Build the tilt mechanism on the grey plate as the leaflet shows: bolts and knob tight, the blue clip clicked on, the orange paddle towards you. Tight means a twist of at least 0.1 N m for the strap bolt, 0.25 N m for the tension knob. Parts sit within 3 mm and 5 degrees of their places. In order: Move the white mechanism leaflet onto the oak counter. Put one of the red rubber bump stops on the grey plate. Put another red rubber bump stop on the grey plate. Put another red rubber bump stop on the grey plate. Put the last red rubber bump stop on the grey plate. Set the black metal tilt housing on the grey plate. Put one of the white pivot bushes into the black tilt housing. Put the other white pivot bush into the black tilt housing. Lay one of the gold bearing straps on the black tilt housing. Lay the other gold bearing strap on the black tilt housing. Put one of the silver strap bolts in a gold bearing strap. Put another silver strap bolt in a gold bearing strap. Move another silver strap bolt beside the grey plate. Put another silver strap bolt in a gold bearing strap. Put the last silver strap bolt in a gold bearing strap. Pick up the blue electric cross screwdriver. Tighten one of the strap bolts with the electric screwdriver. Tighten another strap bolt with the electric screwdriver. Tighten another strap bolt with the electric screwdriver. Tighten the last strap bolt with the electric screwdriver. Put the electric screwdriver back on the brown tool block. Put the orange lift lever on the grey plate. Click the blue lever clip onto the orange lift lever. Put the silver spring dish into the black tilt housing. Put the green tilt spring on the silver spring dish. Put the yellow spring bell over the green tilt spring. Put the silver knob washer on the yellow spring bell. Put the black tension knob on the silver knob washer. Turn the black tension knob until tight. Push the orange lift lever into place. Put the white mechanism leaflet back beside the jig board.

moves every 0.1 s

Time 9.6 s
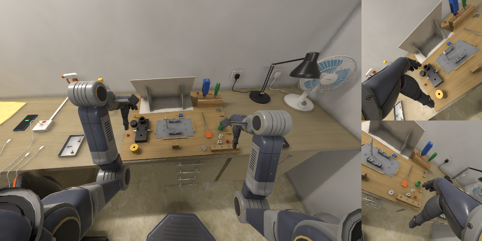C548 R557615334500600500505500600096t515488623i521606624m504606625r487607622l472604602e560629269 L446604348500600500495500400096t515512623i521394624m504394625r487393622l472396602e442620289 E503548

R500499499 L500499499
B503500497
B512499489
B523498479
B534497469
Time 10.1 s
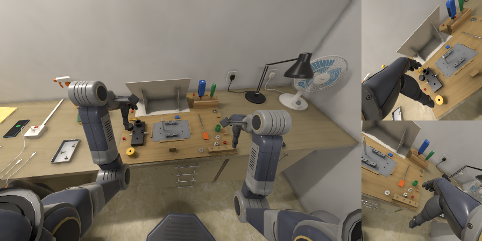C548 R557615335500600500505500600096t515488623i521606624m504606625r487607622l472604602e560629270 L447603349500600500495500400096t515512623i521394624m504394625r487393622l472396602e442620289 E503548

B543497462
B549496457
B551495454
B550495454
B547496457
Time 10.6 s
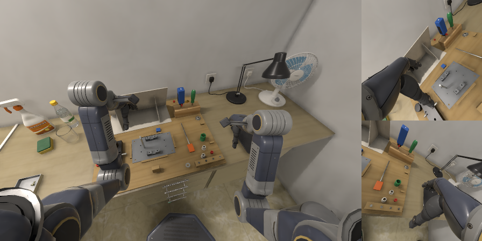C548 R557615334500600499505501600096t515488623i521606624m504606625r487607622l472604602e559629266 L446604348500600500495500400096t515512623i521394624m504394625r487393622l472396602e441620285 E503548

R501499496 B541496462
B532497470
B522498479
B511499490
hold
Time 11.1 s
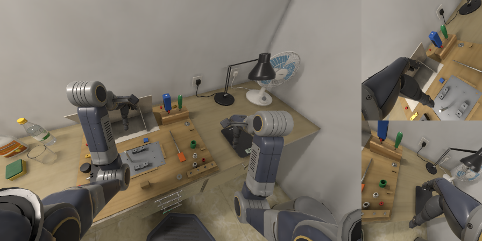C548 R556615333500600499505501600096t515488623i521606624m504606625r487607622l472604602e559629267 L446603347500600500495500400096t515512623i521394624m504394625r487393622l472396602e442620288 E503548

hold
hold
hold
hold
hold
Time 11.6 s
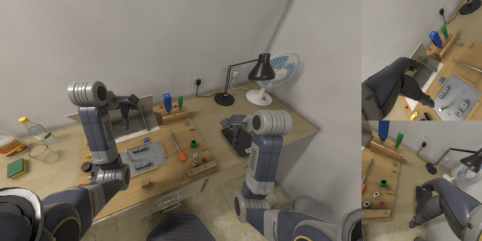C548 R557615334500600499505501600096t515488623i521606624m504606625r487607622l472604602e560629268 L446604348500600500495500400096t515512623i521394624m504394625r487393622l472396602e442620289 E503548

hold
hold
hold
hold
R500502500 L500502500
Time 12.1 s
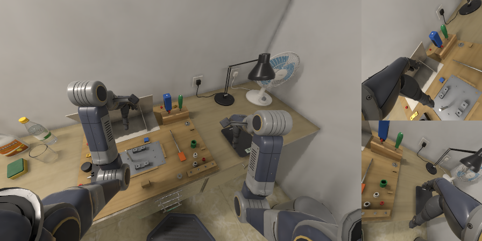C548 R557615334500600500505500600096t515488623i521606624m504606625r487607622l472604602e560629269 L446603348500600500495500400096t515512623i521394624m504394625r487393622l472396602e442620289 E503548

R500508499e500508501 L500508499e500509500
R500516499e500517502 L500516498e500517501
R500522499e500522500 L500522499e500522500
R500526499e499523495 L500526500e501524496
R500524499e500522496 L500524499e501523497
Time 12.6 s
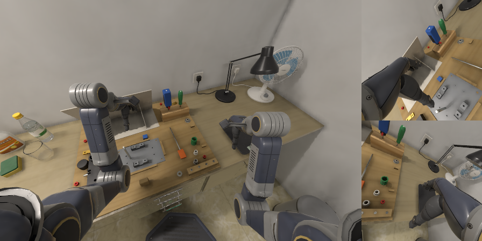C548 R556617334500600500505500600096t515488623i521606624m504606625r487607622l472604602e560628267 L446605348500600500495500400096t515512623i521394624m504394625r487393622l472396602e443620288 E503548

R500521499e500521499 L500521498e500521499
R501519499e500520501 L500518499e500520501
R500520499e500520501 L500519499e500520501
R500519499e500520502 L501519499e500520501
R500520499e500520501 L501520499e500521500
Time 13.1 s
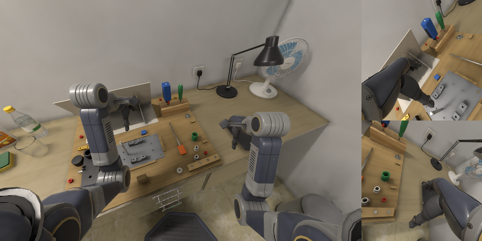C548 R557617334500600500505500600096t515488623i521606624m504606625r487607622l472604602e560628267 L446605348500600500495500400096t515512623i521394624m504394625r487393622l472396602e443620288 E503548

R500518499e500520502 L500518499e500519502
R500513498e501517507 L500513499e499516506
L500505499
hold
hold
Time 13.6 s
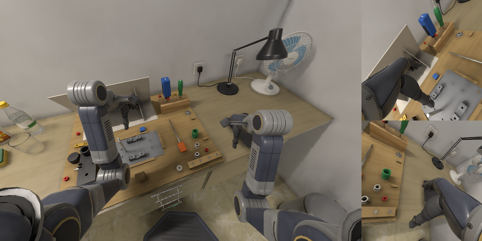C548 R556615334500600500505500600096t515488623i521606624m504606625r487607622l472604602e560629269 L446603348500600500495500400096t515512623i521394624m504394625r487393622l472396602e442620289 E503548

hold
hold
L497496502501498503500t500496501i500504501m500504500r500504500l500503502
L493490505503496506500t500489501i500512501m500512500r500512500l500509505
L489483509505494509500i500513501m500512500r500512500
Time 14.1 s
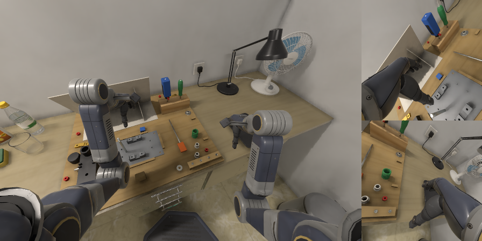C548 R556615334500600500505500600096t515488623i521606624m504606625r487607622l472604602e560629269 L444601350494600503499503400087t515504624i521403626m504402625r488401622l472401605e442619291 E503548

L485479512507493512500t500487500i500511500m500512500r500512500l501509504
L483477514507492514500t500488500i500511500m500512500r500512500l501510503
L483477514507491515500t500487500i500511500m500512500r500512500l501510502
L483476515507491515500t500495500i500501500m500501500r500506500l500506501
L483477515507491515500t501484499i500506500m500503500r500505500l500505500
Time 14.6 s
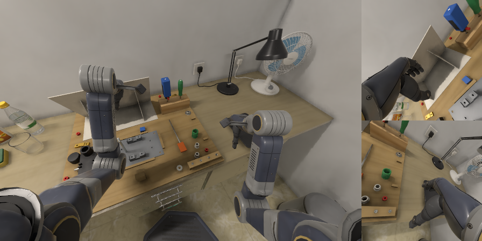C548 R556615334500600500505500600096t515488623i521606624m504606625r487607622l472604602e560629269 L434588359467594512512517402059t515489624i521416626m504415625r488417622l473415609e439613297 E503548

L483477515506491516500t499500500i500501500m500501500
L482477515505491516500t500487498i500509499m500506499r500503500
L482477515505491516500t500503500i500502500m500503500
L483478515504492516500t501494500i500504500m500502500
L484481515504492516500t500506501i500498500m500501500
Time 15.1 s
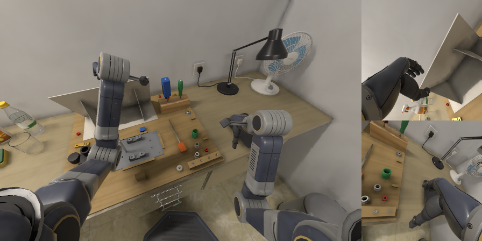C548 R556615334500600500505500600096t515488623i521606624m504606625r487607622l472604602e560629269 L423575368439578511521530407044t515481624i521423626m504420625r488420622l473418609e435606302 E503548

L483486515504491516500m500501500
L485500513503492515500
L488512511503493513500
L492517507502495509500
L496514503501498505500
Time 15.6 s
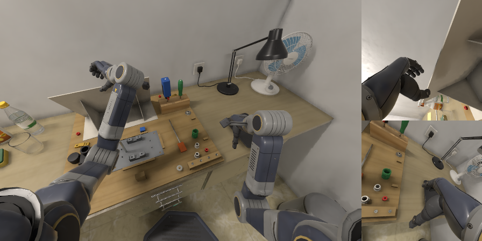C548 R557615334500600500505500600096t515488623i521606624m504606625r487607622l472604602e560629268 L416578374422562505525539412050t515485624i521421625m504420625r488420622l473418609e433608300 E503548

L499507500500499502500
L500502499
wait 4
L500499498
L500498498
hold
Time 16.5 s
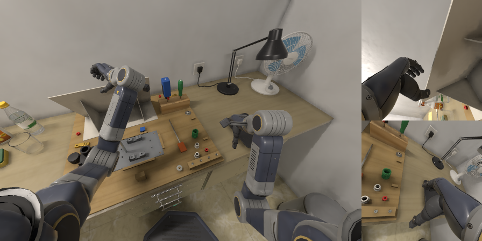C548 R556615334500600500505500600096t515488623i521606624m504606625r487607622l472604602e560629269 L416579374421562505525539412050t515485624i521421625m504420625r488420622l473418609e433609299 E503548

hold
hold
L501503501t500495500i500505500m500505500r500505500l500505500
L502507504
L503511507500499501500t500495500i500505500m500505500r500505500l500505500
L502514508i500501500m500501500r500503500l500503500
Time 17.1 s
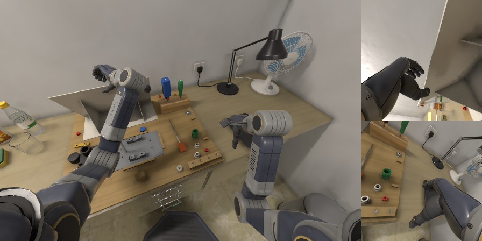C548 R556615334500600500505500600096t515488623i521606624m504606625r487607622l472604602e560629269 L416582376421561504526539412041t515481625i521425625m504425625r488425622l473423609e433609299 E503548

L499516509t501487497i500506499m500503499
L497515508501500500500t500497499i500502500m500501500
L497513506t501489498i500507499m500504499
L498510504t499505502i500499501m500500501
Lt499505501
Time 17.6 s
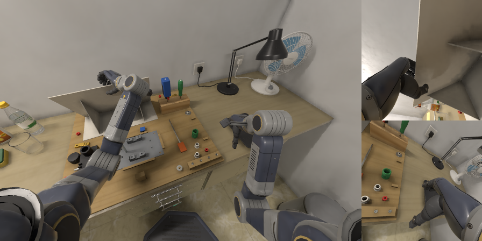C548 R557615334500600500505500600096t515488623i521606624m504606625r487607622l472604602e560629269 L415589380421561504526540412027t516472623i521431625m504429625r488427622l473425609e434611297 E503548

Lt499507501m500499501
hold
hold
Lt500496500i500505500m500505500r500504500l500504500
Lt500495500i500506500r500505500l500505500
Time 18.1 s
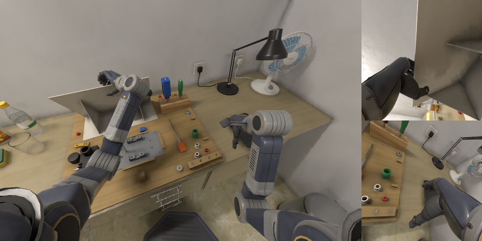C548 R556615334500600500505500600096t515488623i521606624m504606625r487607622l472604602e560629269 L415590380421561504526540412031t515477624i521431626m504430626r488429622l473427609e434612297 E503548

Li500507500m500506500r500505500l500505500
Lt500496500i500507500m500506500r500505500l500505500
Lt500496500i500507500m500506500r500505500l500505500
Li500507499m500506499r500505500l500505500
Lt500496500i500507499m500506499r500505500l500505500
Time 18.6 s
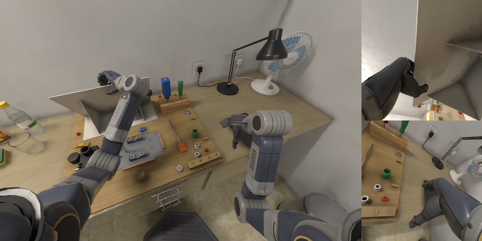C548 R556615334500600500505500600096t515488623i521606624m504606625r487607622l472604602e560629269 L415590380421561504526540412015t515471624i521442625m504439625r488437622l472435609e434612297 E503548

Lt500496500i500506500m500505500r500505500l500505500
Lt500496500i500499500m500504500r500505500l500505500
Lt500496500i500499499m500504500r500505500l500505500
Lt500496500i500499499m500505500r500505500l500505500
Lt500496500r500505500l500505500
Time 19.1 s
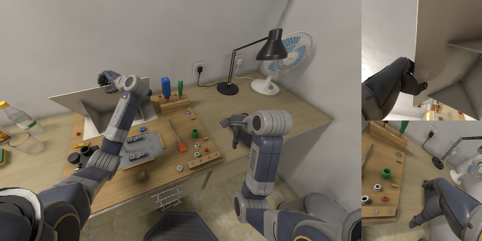C548 R556615334500600500505500600096t515488623i521606624m504606625r487607622l472604602e560629269 L415590380421561504526540412006t515465624i521442625m504445626r488444622l472443609e434612297 E503548

Lt500495500i500499500m500499500r500505500l500505500
Lt500495500m500499499
Lt500495500
Lt500498500m500501500
Lt501487495i499507498m500505499r500502499
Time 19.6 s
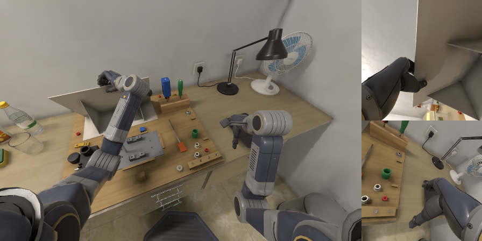C548 R556615334500600500505500600096t515488623i521606624m504606625r487607622l472604602e560629269 L415590380421561504526540412001t515459625i521441625m504445625r487448622l472447609e434612297 E503548

Lt503474487i499514495m500508496r501504498
Lt505466480i499518492m501511494r501505498
L500499500r501505497
Lt504468482m501511495r501506497
L499498501499500499500
L498496503498500499500r501505498
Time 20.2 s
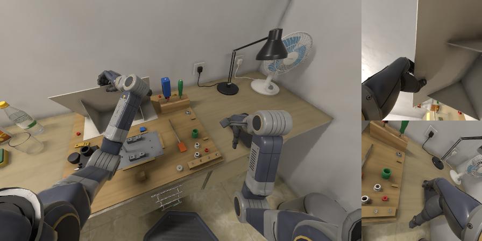C548 R556615334500600500505500600096t515488623i521606624m504606625r487607622l472604602e560629269 L415590381421561504526539412000t516457623i521444624m505446625r488449621l472447609e434611298 E503548

L497494507497499499500
L496493510496500498500
L494491513494500497500
L493489516493500496500
L491487519492500496500
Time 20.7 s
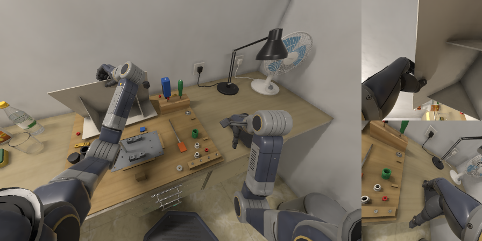C548 R557615334500600500505500600096t515488623i521606624m504606625r487607622l472604602e560629268 L412586387424565497528529408000t517457623i521444624m505447625r488449621l472447609e434603305 E503548

L491486520491500496500
L493483517492501497500
L495480512494503497500
L497478507496505498500t502469482i499518492r500503499
L499475502497507499500
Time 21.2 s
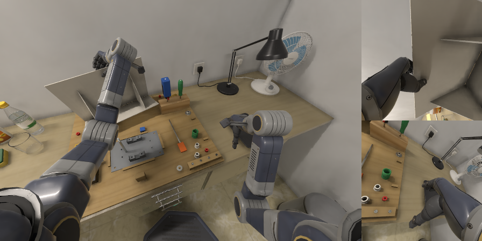C548 R557615333500600500505500600096t515488623i521606624m504606625r487607622l472604602e560629268 L408578395428568490526514404000t517456623i520443625m505447625r488451621l472447609e435588313 E503548

L502472496498510499500
L504470492500512499500t501471483i502521491m500510494e490493500
L505470488500514500500
L506469486500516500500t500472484i504521490r500499500
L506470485500517500500m501509495r500501500
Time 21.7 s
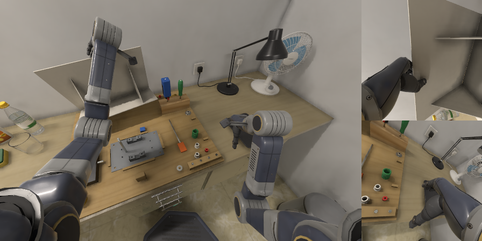C548 R557615333500600500505500600096t515488623i521606624m504606625r487607622l472604602e560629268 L410563392428569506502512401000t517455623i516442625m503448624r488452620l472447609e431585313 E503548

L507471484500517500500
L507473482500517500500
L508476480501518500500t499472484i504522490r500499500
L510480478501518500500
L511483476500517500500
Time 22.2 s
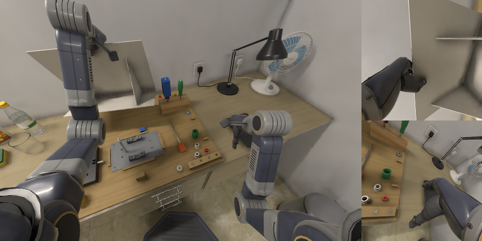C548 R557615333500600500505500600096t515488623i521606624m504606625r487607622l472604602e560629268 L415550384434568530469512406000t517455623i517443625m503448624r488452621l472447609e427584312 E503548

L512486474499517500500t498472485r500502499
L512489472499516499500
L512491473500515499500
L511493476500514500500
L509495480500512500500t497472484r500501500
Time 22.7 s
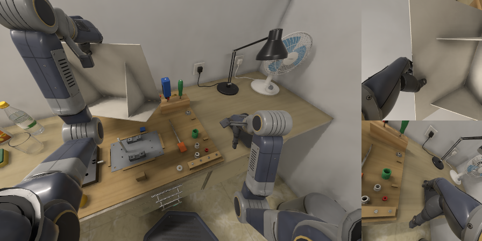C548 R557615334500600500505500600096t515488623i521606624m504606625r487607622l472604602e560629268 L421545371445568549442512419000t517455623i517443625m504447624r488452620l472447609e425584312 E503548

L508496484499509499500
L506497488499506499500
L504497491500504500500t496473484r500499500
hold
L501498498
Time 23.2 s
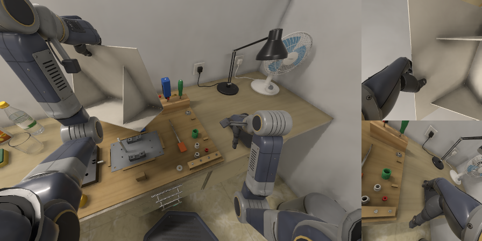C548 R557615334500600500505500600096t515488623i521606624m504606625r487607622l472604602e560629268 L424544366451568554434512426000t516455623i517443625m503447625r488451621l472447609e424583312 E503548

Lt496473485r501503498
hold
hold
hold
Lt495473485i502523489r500501500
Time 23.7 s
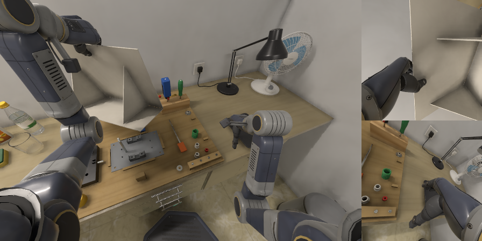C548 R557615334500600500505500600096t515488623i521606624m504606625r487607622l472604602e560629268 L424544366451569554434512426000t516455623i517443625m503447625r488452620l472447609e424583312 E503548

L501498498
Li501522490
Lt494473485i499519491r500503499
L501499498t494472484i498516493r501505498
hold
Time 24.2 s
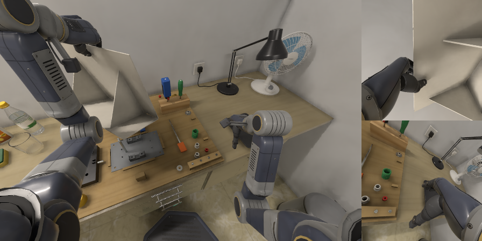C548 R557615334500600500505500600096t515488623i521606624m504606625r487607622l472604602e560629268 L424543366451569554434512426000t516457623i522444625m503447625r487450622l472447609e424583312 E503548

Lr501503498 B500502504
Li499519491 B499506515
B497513531
L497499498t494473485i501521490r500503498 B495519546
Lt496473485i503523489 B494524557
